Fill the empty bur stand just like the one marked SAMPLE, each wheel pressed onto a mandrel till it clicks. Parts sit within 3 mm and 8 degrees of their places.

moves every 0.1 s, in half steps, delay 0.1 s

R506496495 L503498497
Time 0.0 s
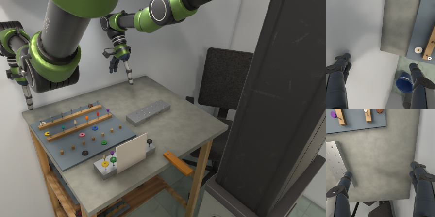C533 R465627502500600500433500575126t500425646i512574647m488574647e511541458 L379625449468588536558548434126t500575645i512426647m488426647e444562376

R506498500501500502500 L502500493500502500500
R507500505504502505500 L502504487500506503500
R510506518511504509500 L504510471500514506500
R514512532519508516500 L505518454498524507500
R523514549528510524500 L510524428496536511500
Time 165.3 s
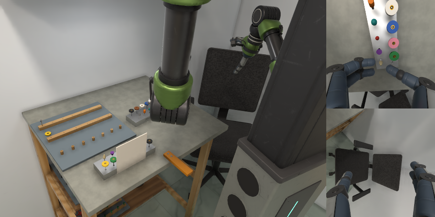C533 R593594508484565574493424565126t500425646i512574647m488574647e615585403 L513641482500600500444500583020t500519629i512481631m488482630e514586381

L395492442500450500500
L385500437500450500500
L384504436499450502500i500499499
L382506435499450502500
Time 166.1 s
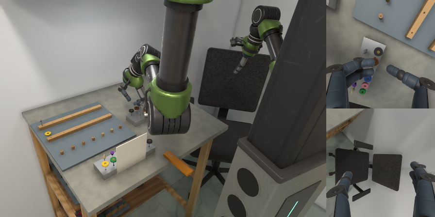C533 R592594508484565574493424565126t500425646i512574647m488574647e615585403 L477640463501600500409501541022t500520629i512480630m488481630e512587372

L382506435501450503500
L383506434499450502500
L382506435499450502500i500499500
L384504436499448502500
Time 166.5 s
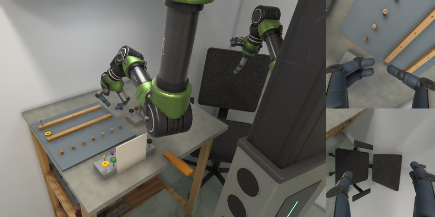C533 R592594508484565574493424565126t500425646i512574647m488574647e615585403 L458641453501600500401501514024t500521629i512480631m488480630e512586372

L382504438499448502500
L384504436499448502500
L382504435499450502500t500501500m500499500
L382504435499450502500
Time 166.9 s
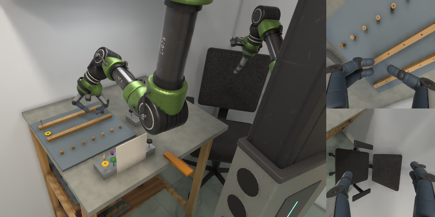C533 R592594508484565574493424565126t500425646i512574647m488574647e615585403 L439642443501600500401501485024t500521629i512480631m488480630e507586377

L382504435499450502500
L384504436499450502500
L387504439499450502500i500499500
L398508444499456502500
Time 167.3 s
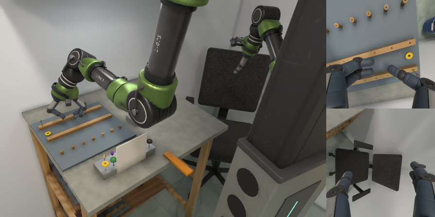C533 R592594508484565574493424565126t500425646i512574647m488574647e615585403 L420643433501600500409501458026t500522629i512479631m488479630e498585383

L417512452499462502500
L445520467499476502500
L471522482499486502500
L488518492
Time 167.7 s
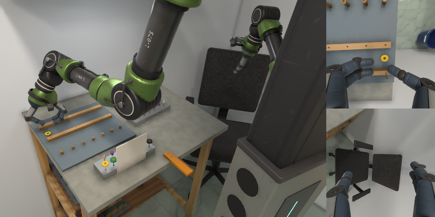C533 R592594508485565574493424565126t500425646i512574647m488574647e615585403 L407645426501600500419500441026t500522629i512479631m488479630e491582386

hold
hold
hold
hold
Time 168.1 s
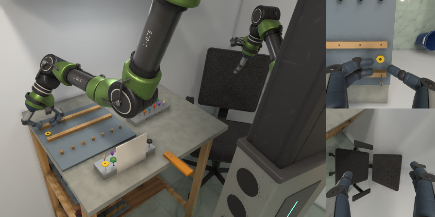C533 R592594508485565574493424565126t500425646i512574647m488574647e615585403 L406647425500600500420500440026t500522629i512479631m488479630e490582386

L501512498
L501524498
L501540498502500501500
L500546500
L502542501
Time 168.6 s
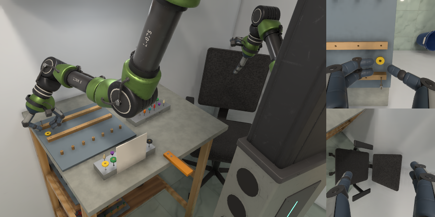C533 R592594508485565574493424565126t500425646i512574647m488574647e615585403 L406652425500600500420500440026t500522629i512479631m488479630e490582386

L503530499
L503516499
hold
hold
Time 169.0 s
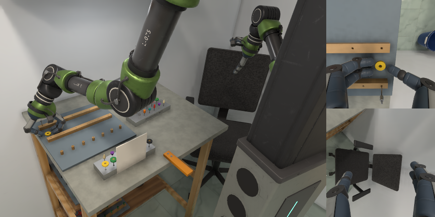C533 R592594508485565574493424565126t500425646i512574647m488574647e615585403 L406656425500600500420500440026t500522629i512479631m488479630e489582387

hold
Lt500497501i500504500m500504500
Lt500496501i500505500m500505500
Lt500496500i500505500m500505500
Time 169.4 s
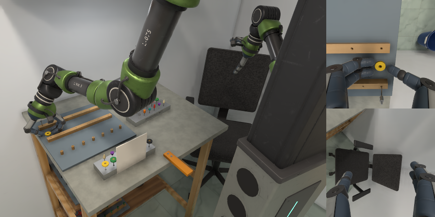C533 R592594508485565574493424565126t500425646i512574647m488574647e615585403 L406656425499600500420499440022t500521630i512481631m488482631e489582387

Lt500495500i500505500m500505500
Lt500495500i500505500m500505500
Lt500495500i500505500m500505500
Lt500498500i500501500m500505500
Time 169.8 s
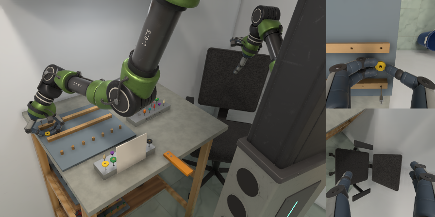C533 R592594508485565574493424565126t500425646i512574647m488574647e615585403 L406656425499600500420499440013t500516630i512486631m488487631e489582387

Lt500497498i500503498m500502498
Lt500491494i500507496m500506496
Lt500486491i500511494m500510494
Lt500489494i500509495m500508495
Li500510495m500509495
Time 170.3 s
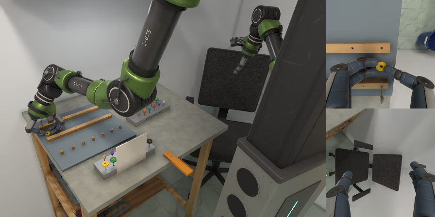C533 R592594508485565574493424565126t500425646i512574647m488574647e615585403 L406656426499600500420500440010t500514627i512487631m488488630e489582387

Lt500489494
Lm500510495
Li500511494m500510494
Lt500488493
hold
L502496497
